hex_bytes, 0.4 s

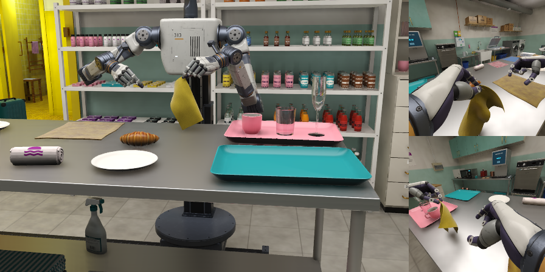R -269 202 1737, 75 65 -10, 9 -26 -96, 32, tips 15 14 124, 15 79 126, 7 43 74, -10 41 66, -22 39 59. L -74 171 1700, -72 70 -3, 38 42 82, 0, tips 17 -50 123, 15 -63 125, 7 -45 62, -10 -43 56, -22 -41 51. Base. Camera 1288, 0 24 97, 100 1 0

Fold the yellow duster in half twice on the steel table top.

800800800800800800AA1800800800800800800800800800800800800800800800800800800800800800FFF800800800800800800800800800800800800800800800800800800
